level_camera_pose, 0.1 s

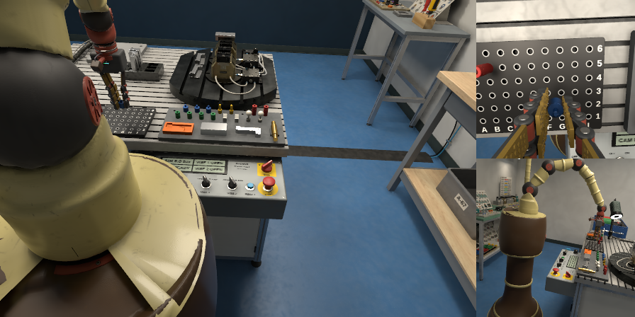R -384 516 839, 1 100 0, 100 -1 -2, 18. Base. Camera 1505, 3 67 74, 100 -4 0
R404629460501600500600499498018 B500500500

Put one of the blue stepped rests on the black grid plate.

R391629454500600500600500498000
